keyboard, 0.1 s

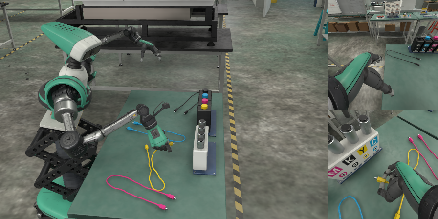R -3 880 1264, 36 83 44, 28 35 -89, 3, tips 19 33 106, 19 58 108, 6 45 62, -10 43 56, -22 41 51. L -104 708 1970, 14 84 -53, -97 1 -24, 96, tips 15 12 123, 21 -106 124, 4 -106 125, -13 -107 122, -28 -104 102. Base. Camera 1754, -1 48 88, 100 3 0

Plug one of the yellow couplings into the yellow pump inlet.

R> d4 f2 s4 i1 e4 x3 thumb 0 -1 0
